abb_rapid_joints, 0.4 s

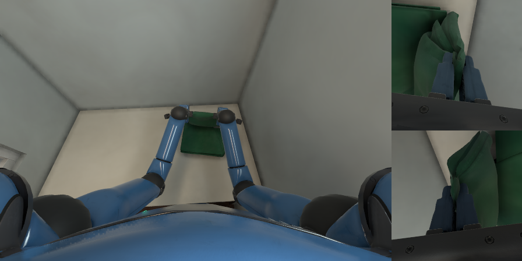R joints -11 12 100 -8 -73 -74, 640 -142 200, 65 -2 -76, -76 10 -65, 8. L joints -18 18 92 -6 -70 -76, 660 53 200, 64 -10 -76, 76 -3 65, 14. Torso joints 766. Base. Head 0 57. Camera 100 0 879, 54 0 -84, 0 -100 0
T_ROB_R: MoveAbsJ [-10.6,12.5,99.7,-8.3,-72.5,-73.7], vmax, fine, tool0;
T_ROB_R: g_MoveTo 8.2;
T_ROB_L: MoveAbsJ [-17.9,17.9,92.0,-6.3,-69.5,-76.1], vmax, fine, tool0;
T_ROB_L: g_MoveTo 14.0;
Set_torso [766.5];
Set_base [0.0,0.0,0.0];
Set_head [0.0,57.2];

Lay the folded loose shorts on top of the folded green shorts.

T_ROB_R: MoveAbsJ [-11.8,6.9,102.5,-9.7,-68.8,-71.7], vmax, fine, tool0;
T_ROB_R: g_MoveTo 4.6;
T_ROB_L: MoveAbsJ [-18.9,12.4,95.3,-7.4,-66.9,-74.9], vmax, fine, tool0;
T_ROB_L: g_MoveTo 8.0;
Set_base [0.0,0.1,0.0];
Set_head [-0.1,57.3];
